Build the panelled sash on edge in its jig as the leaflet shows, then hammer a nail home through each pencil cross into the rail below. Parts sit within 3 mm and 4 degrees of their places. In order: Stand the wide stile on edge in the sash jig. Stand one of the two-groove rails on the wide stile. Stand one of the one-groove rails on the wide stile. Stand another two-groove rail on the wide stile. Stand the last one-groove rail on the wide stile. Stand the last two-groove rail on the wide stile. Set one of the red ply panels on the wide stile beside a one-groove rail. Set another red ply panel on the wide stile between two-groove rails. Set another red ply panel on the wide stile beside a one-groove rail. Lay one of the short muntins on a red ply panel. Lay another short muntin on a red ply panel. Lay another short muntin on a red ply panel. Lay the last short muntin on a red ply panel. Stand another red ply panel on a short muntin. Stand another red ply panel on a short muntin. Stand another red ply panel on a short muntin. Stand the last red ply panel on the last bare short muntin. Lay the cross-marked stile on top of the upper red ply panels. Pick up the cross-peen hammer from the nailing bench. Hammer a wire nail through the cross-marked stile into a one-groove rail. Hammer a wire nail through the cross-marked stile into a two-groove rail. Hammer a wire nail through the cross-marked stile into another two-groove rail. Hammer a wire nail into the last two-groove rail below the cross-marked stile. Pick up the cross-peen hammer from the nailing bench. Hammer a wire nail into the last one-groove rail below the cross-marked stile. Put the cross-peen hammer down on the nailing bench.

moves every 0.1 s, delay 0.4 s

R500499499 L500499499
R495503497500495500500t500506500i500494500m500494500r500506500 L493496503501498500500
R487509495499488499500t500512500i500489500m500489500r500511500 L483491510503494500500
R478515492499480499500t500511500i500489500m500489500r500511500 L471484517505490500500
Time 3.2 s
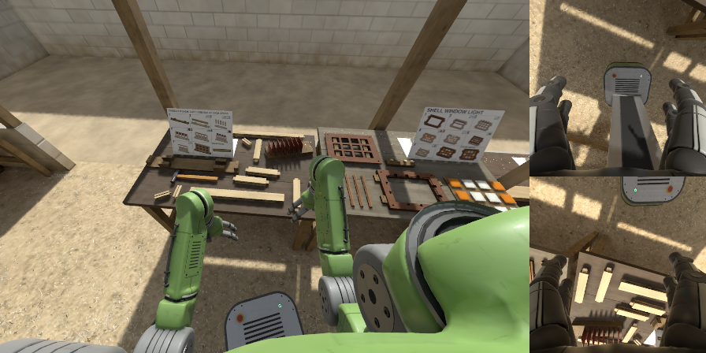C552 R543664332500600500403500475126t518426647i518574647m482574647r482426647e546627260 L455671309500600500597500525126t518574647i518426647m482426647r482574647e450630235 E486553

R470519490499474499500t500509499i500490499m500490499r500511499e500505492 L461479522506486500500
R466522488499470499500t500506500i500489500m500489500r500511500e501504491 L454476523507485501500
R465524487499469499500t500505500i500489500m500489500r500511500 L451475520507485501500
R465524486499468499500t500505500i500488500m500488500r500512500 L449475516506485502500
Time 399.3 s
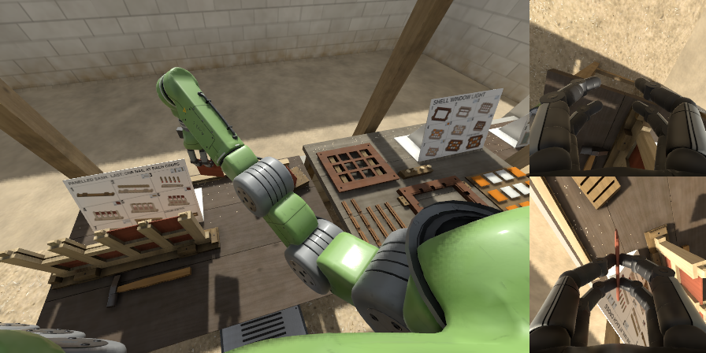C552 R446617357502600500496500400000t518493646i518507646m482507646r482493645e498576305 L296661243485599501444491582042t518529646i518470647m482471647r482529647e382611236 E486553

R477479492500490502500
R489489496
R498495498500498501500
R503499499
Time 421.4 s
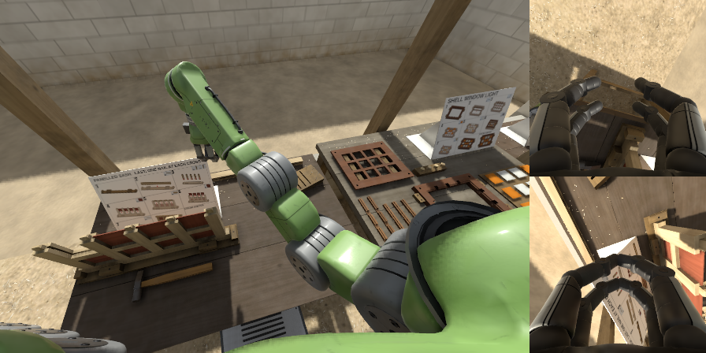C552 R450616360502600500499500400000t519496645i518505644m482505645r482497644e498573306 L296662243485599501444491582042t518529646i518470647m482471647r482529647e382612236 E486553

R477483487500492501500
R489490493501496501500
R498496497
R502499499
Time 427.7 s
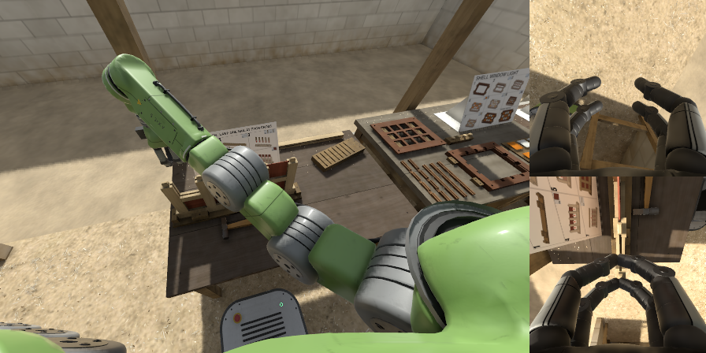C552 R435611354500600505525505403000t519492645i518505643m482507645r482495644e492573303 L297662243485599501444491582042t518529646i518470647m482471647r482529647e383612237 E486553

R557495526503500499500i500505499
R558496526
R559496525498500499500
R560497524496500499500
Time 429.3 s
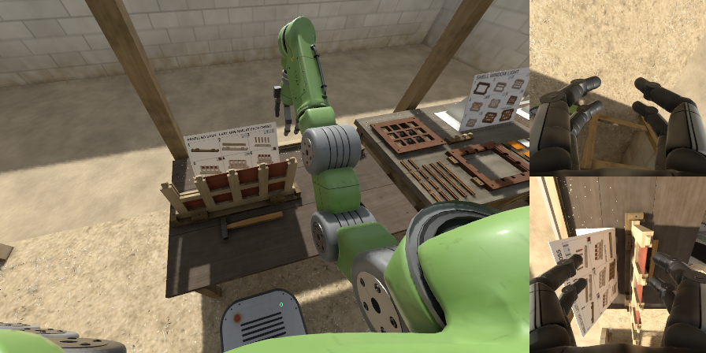C553 R524605394499600500525501403090t519447647i518553647m482553647r482447647e537568322 L296661243485599501444491582042t518529646i518470647m482471647r482529647e381612236 E486553

Re499501502
hold
hold
hold
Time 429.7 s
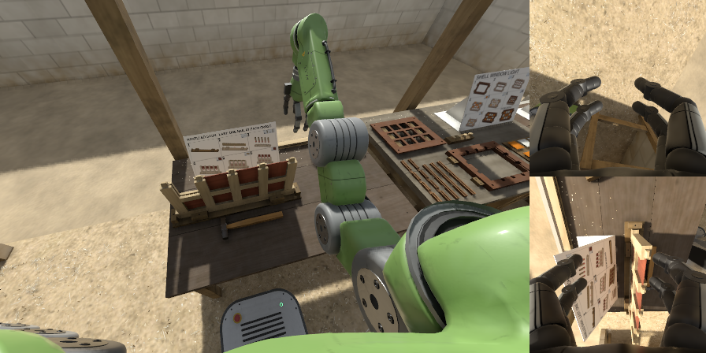C553 R529605396500600500525500403090t519447647i518553647m482553647r482447647e539567323 L296661243485599501444491582042t518529646i518470647m482471647r482529647e381612236 E486553

B504493500
B512482500
B520468501
B526458501
B531451501
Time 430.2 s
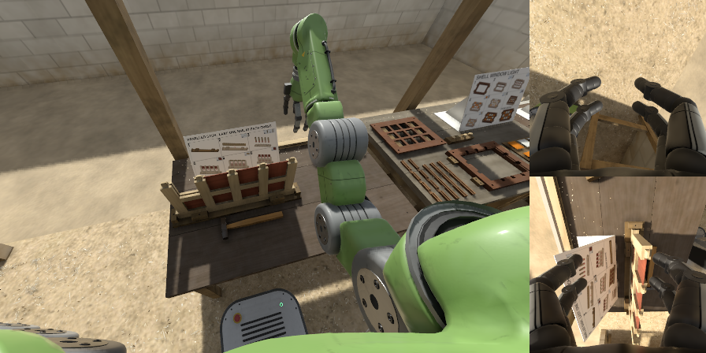C552 R529605396500600500525500403090t519447647i518553647m482553647r482447647e539567324 L296661243485599501444491582042t518529646i518470647m482471647r482529647e382612237 E486553

B533448500
B532450501
B528455501
B522465501
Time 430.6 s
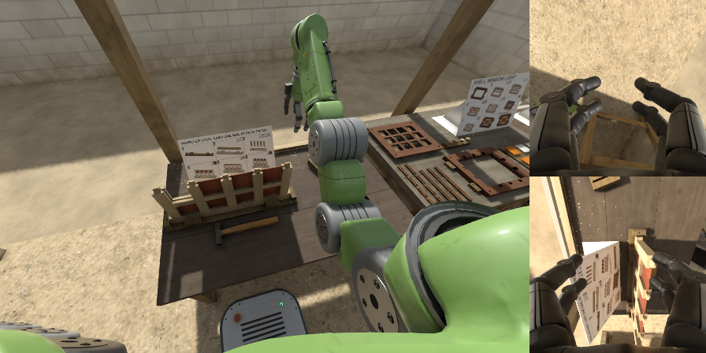C552 R530605397500600500525500403090t519447647i518553647m482553647r482447647e543568328 L297662244485599501444490582042t518529646i518470647m482471647r482529647e386612240 E486553

B515477500
B507490500
hold
hold
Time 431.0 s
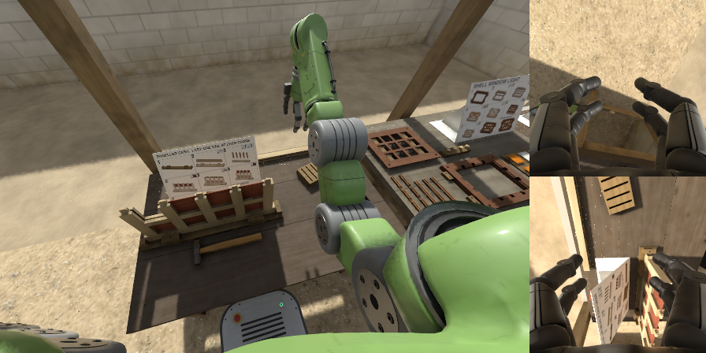C553 R528605396499600500525500403090t519447647i518553647m482553647r482447647e538567323 L295661242485599501444491582042t518529646i518470647m482471647r482529647e381612236 E486553

hold
hold
hold
hold
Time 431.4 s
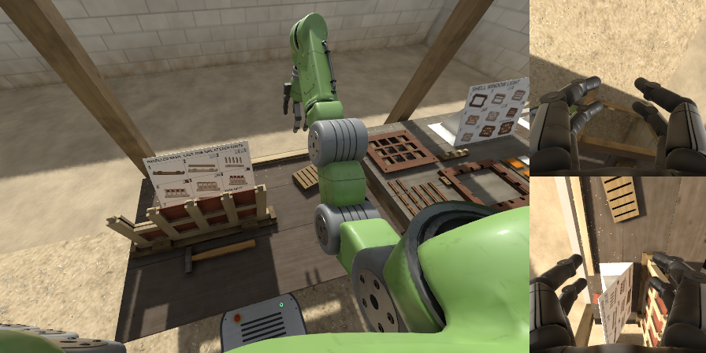C553 R528605396500600500525500403090t519447647i518553647m482553647r482447647e538567322 L296661242485599501444491582042t518529646i518470647m482471647r482529647e381612235 E486553

hold
R500498498500500500500
hold
R501499498
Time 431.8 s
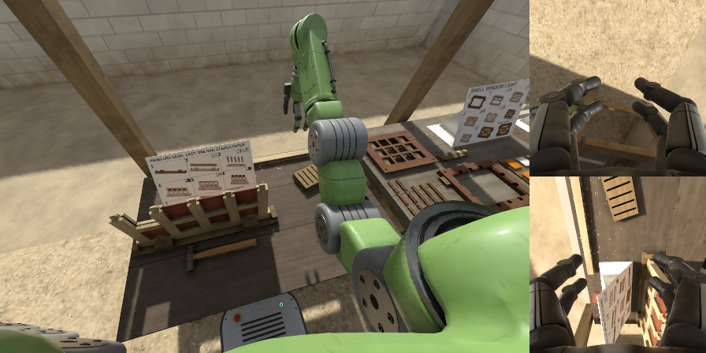C553 R529605396500600500525500403090t519447647i518553647m482553647r482447647e539567324 L296661243485599501444491582042t518529646i518470647m482471647r482529647e382612236 E486553

R502507498500501500500t500495500i500505500m500505500r500495500
R502520498500502500500
R501534496500503500500
R499545494500504500500
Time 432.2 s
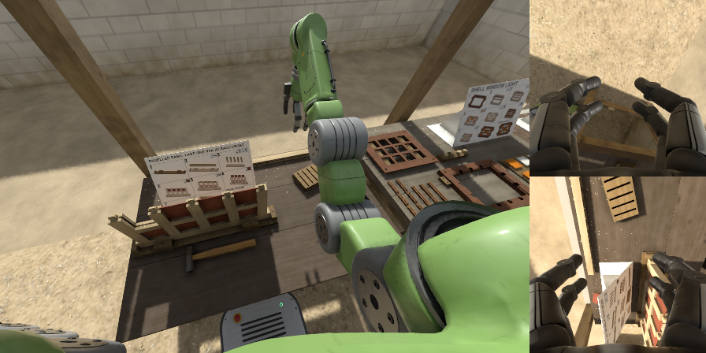C552 R529605396500600500525500403090t519447647i518553647m482553647r482447647e538567324 L296661243485599501444491582042t518529646i518470647m482471647r482529647e381612236 E486553

R499551493500505500500
R499555492500505500500e500542490
R499555493500505501500
R499556493500505501500
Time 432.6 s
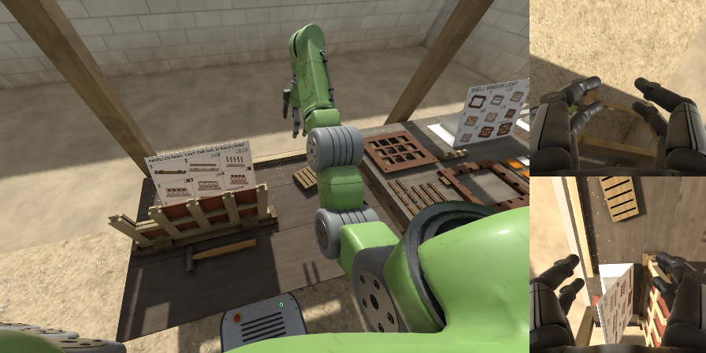C553 R528614395500600500522500402099t519443647i518557647m482557647r482443647e538578322 L296661243485599501444491582042t518529646i518470647m482471647r482529647e381612236 E486553

R499555493501505500500
R499557492500505500500
R499554493500505500500
R500550494501505500500
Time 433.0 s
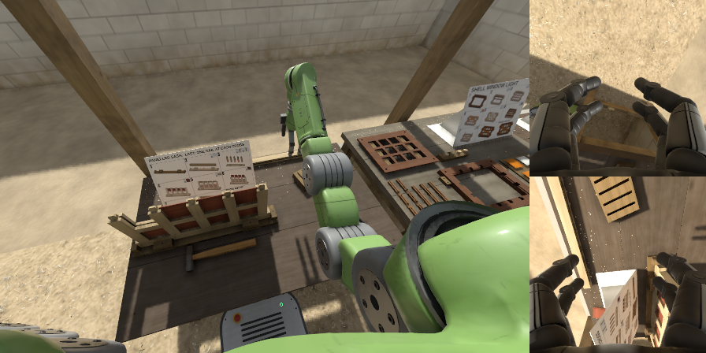C552 R527636393500600500515500401099t519442647i518558647m482558647r482442647e538595319 L296661243485599501444491582042t518529646i518470647m482471647r482529647e381612236 E486553

R500543494501504500500
R500532495501503500500
R500521497
hold
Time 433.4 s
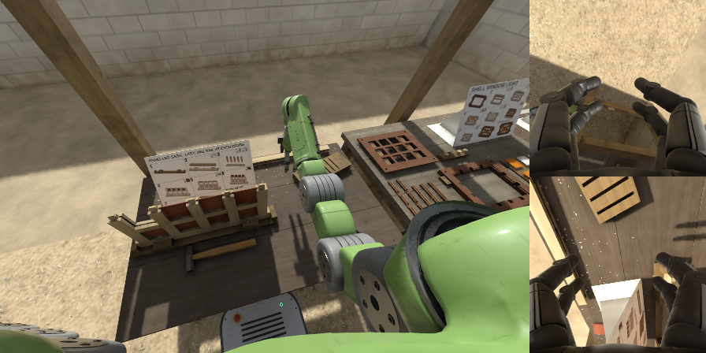C552 R526659390500600499508499400099t519442647i518558647m482558647r482442647e538609315 L296661243485599501444491582042t518529646i518470647m482471647r482529647e381612236 E486553

hold
R501499499
hold
R500492501502501501500 L503494506500502502500
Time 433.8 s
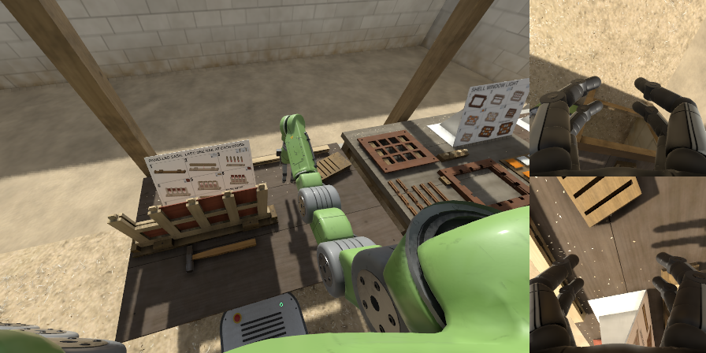C552 R526672389500600500504500400099t519442647i518558647m482558647r482442647e538614313 L296661243485599501444491582042t518529646i518470647m482471647r482529647e381612236 E486553

R497478505505503501500 L506485517500506504500
R494462510508505502500 L510477530501510506500
R492450514511506503500 L515471540502513508500
R491442515513507504500 L519468546502514509500
